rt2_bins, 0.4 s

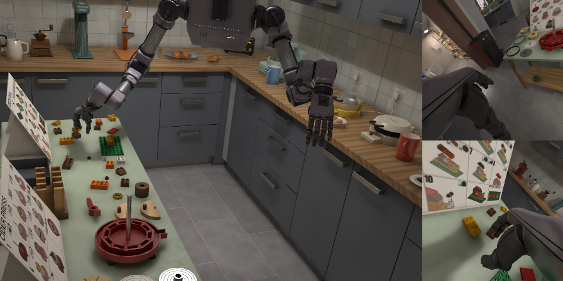R 277 -533 912, 0 0 -100, -47 -88 0, 48, tips 15 15 124, 23 78 125, 5 79 125, -11 40 66, -27 37 59. L 593 424 1179, 0 0 -100, -100 0 0, 96, tips 15 12 123, 26 -105 124, 5 -106 125, -16 -106 122, -40 -102 103. Base. Camera 2024 287 1730, -91 -12 -40, -18 98 10

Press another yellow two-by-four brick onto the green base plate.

0 140 97 128 129 127 70 127 128 128 128 128 128 128 128 128 128 128 128 128 128 128 128 128 128 128 128 128 128 0 128 128 128 128 128 128 128 128 128 128 128 128 128 128 128 128 128 128
